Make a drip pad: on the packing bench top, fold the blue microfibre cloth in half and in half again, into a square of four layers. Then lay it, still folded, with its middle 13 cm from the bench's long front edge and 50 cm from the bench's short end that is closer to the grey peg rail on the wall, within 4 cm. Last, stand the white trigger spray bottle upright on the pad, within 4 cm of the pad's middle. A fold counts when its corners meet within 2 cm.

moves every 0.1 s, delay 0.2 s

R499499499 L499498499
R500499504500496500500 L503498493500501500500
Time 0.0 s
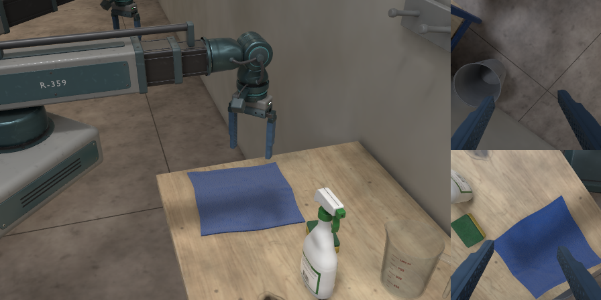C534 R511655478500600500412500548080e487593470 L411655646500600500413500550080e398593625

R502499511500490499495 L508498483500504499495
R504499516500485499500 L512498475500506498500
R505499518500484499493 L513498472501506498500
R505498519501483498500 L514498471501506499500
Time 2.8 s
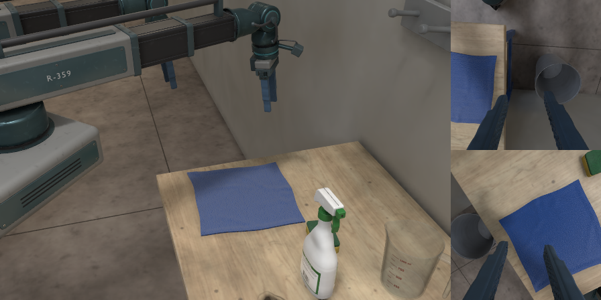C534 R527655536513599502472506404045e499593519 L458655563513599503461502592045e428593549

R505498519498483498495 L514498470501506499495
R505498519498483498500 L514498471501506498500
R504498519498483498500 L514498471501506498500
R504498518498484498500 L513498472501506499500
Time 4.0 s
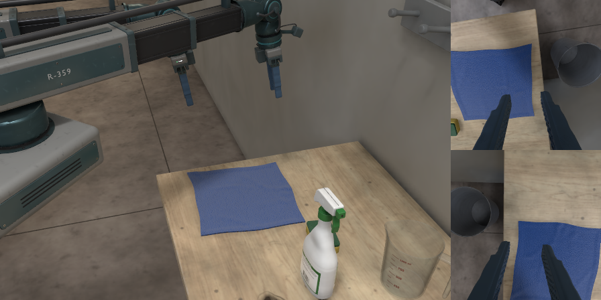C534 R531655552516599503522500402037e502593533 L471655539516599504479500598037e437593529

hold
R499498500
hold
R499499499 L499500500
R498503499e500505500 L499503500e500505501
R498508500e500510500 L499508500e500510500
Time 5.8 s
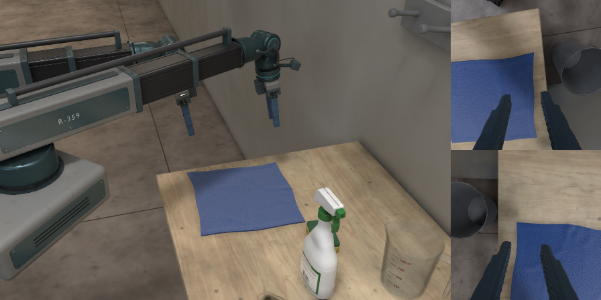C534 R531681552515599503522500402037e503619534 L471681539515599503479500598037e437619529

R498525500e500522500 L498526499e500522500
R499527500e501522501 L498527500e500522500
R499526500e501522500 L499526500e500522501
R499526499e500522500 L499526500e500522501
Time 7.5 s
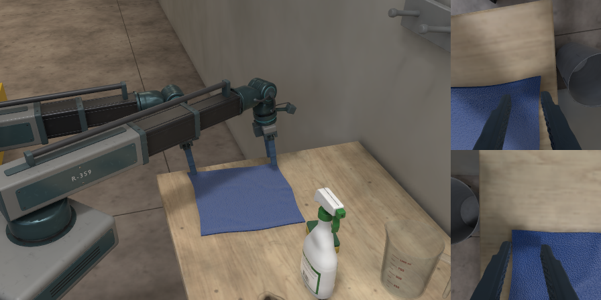C534 R531713552516599503522500402037e502651534 L471713539516599503479500598037e437651529

R499498503500501500500 L500499504
R499498507 L501499508
L501499506
R499498501 L500498502
hold
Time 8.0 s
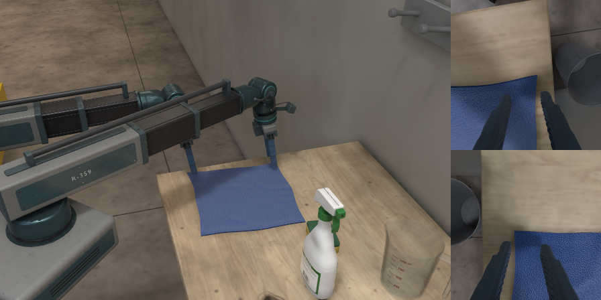C534 R531713554516599503521500402037e503651535 L471713542516599503479500598037e438651531

hold
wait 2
R499500500 L498501499
R499507500e499509500 L498507499e499509500
R499514500e499516500 L499514500e499516500
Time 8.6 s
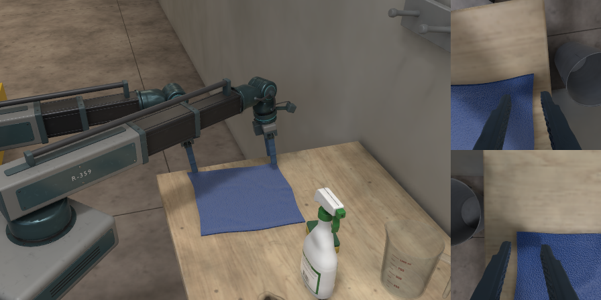C534 R531714554516599503521500402037e503652535 L471713542516599503479500598037e438652531

R499517500e499519500 L499517500e500519501
R498514500e499516499 L499514500e499516500
R498507499e499509499 L499507499e499509500
R499503500
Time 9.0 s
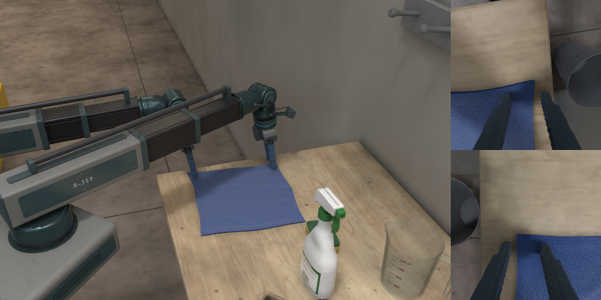C534 R531720554516599503521500402037e503658536 L471720542516599503479500598037e438658531

R501501501500500500500 L502501501500500500500
hold
hold
hold
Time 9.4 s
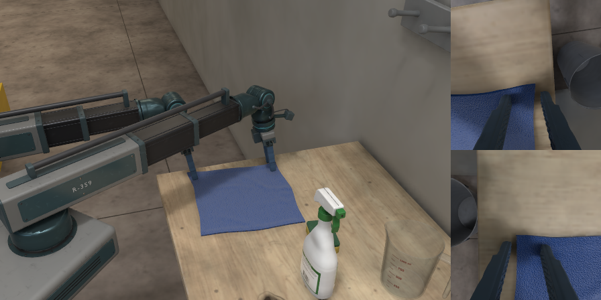C534 R531720554517598502521498402037e502659536 L471720542518598501479503598037e437659533

hold
R501501500501500501489 L501501500501500501490
R501501500501500501479 L502501500501500501479
R501501499 L502501499
R502501499501500501471 L501501501503500500477
R502501499
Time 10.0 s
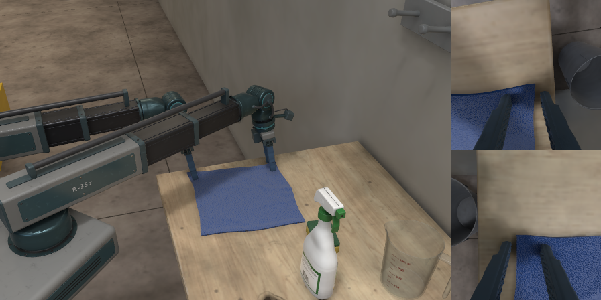C534 R531720554517598502521498402037e502659536 L472720541518598500479504598024e438659532

R501501503502500500490 L500501505
R500501504502500500495 L501501504
hold
R500502504501500501500
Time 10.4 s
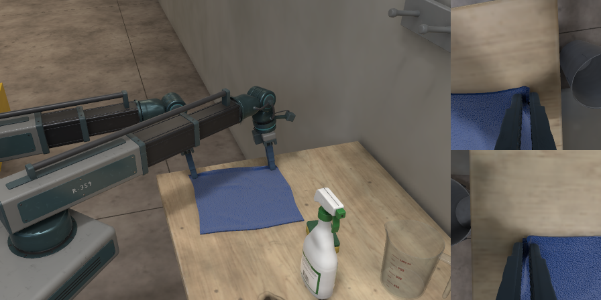C534 R532720552518598502521498402008e503659535 L472720540519598501479503598009e437659531

R500502503501500501495
hold
L501501504501500501500
hold
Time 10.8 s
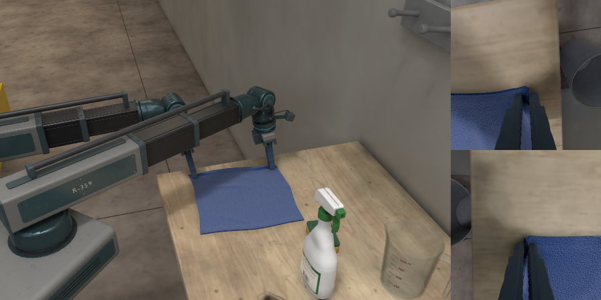C534 R531720552517598502521498402005e503659535 L472720540519598502479502598009e437659531

hold
R501502504501500501490
hold
hold
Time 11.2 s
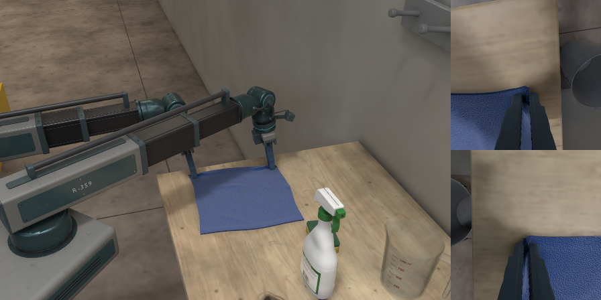C534 R531720552517598502521498402006e503659535 L472720540518598501479503598009e438659531

R501499503502500494500 L501499503500500495500
R501495501503500487500 L501495502498500488500
R502490499503500484500 L502491498497500485500
R502486494503500483500 L502486493496501484500
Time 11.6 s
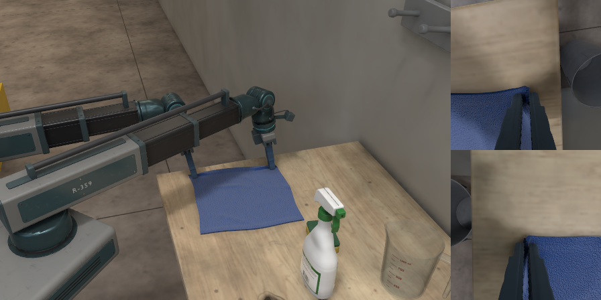C534 R531720552523597503521498402005e497659533 L472720540524597500479505598008e432659532

R502482489503500483500 L502482488496501483500
R502479485503500482500 L502480485496500483500
R503477480503500482500 L503478481496500483500
R504476476502500482500 L504476475495501483495
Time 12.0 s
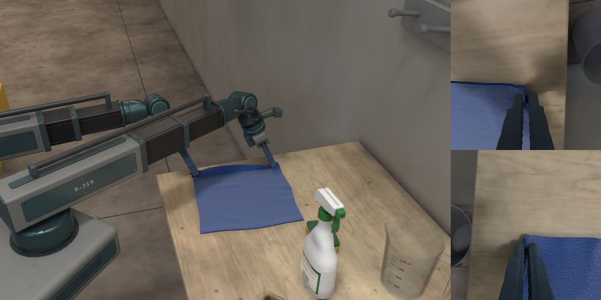C534 R533715549546589507521497402005e485659526 L473715537546588494483515597006e420659530

R506475469502500483500 L506475467495501483500
R509475461502500484500 L508475459495501485500
R510480454502500488500 L509481453496501489500
R510488453501500493500 L510489451497501494500
